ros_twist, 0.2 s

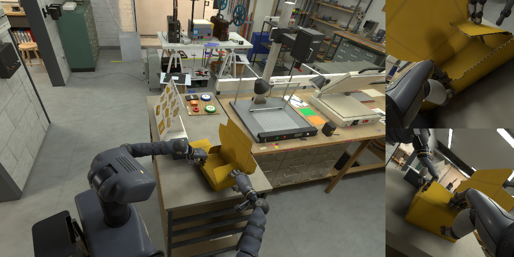R 634 44 939, 14 66 -74, 15 72 67, 50, tips 15 14 124, 21 80 126, 4 78 125, -12 80 122, -27 82 110. L 580 237 908, 17 -4 -98, -96 21 -17, 0, tips 15 -36 123, 20 -48 125, 4 -47 124, -12 -47 122, -28 -49 109. Base. Camera 12 -384 1860, 47 62 -63, 83 -56 8

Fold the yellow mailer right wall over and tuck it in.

right_twist: {linear: {x: 0.000, y: 0.000, z: 0.000}, angular: {x: 0.00, y: 0.00, z: 0.00}}
right_gripper: {position: 0.050}
right_thumb: {thumb_x: 0.000, thumb_y: 0.000, thumb_z: 0.000}
right_index: {index_x: 0.000, index_y: 0.000, index_z: 0.000}
right_middle: {middle_x: 0.000, middle_y: 0.000, middle_z: 0.000}
right_ring: {ring_x: 0.000, ring_y: 0.000, ring_z: 0.000}
right_little: {little_x: 0.000, little_y: 0.000, little_z: 0.000}
left_twist: {linear: {x: 0.009, y: -0.003, z: 0.000}, angular: {x: 0.03, y: 0.23, z: -0.02}}
left_gripper: {position: 0.000}
left_thumb: {thumb_x: 0.000, thumb_y: 0.000, thumb_z: 0.000}
left_index: {index_x: 0.000, index_y: 0.000, index_z: 0.000}
left_middle: {middle_x: 0.000, middle_y: 0.000, middle_z: 0.000}
left_ring: {ring_x: 0.000, ring_y: 0.000, ring_z: 0.000}
left_little: {little_x: 0.000, little_y: 0.000, little_z: 0.000}
cmd_vel: {linear: {x: 0.000, y: 0.000}, angular: {z: 0.00}}
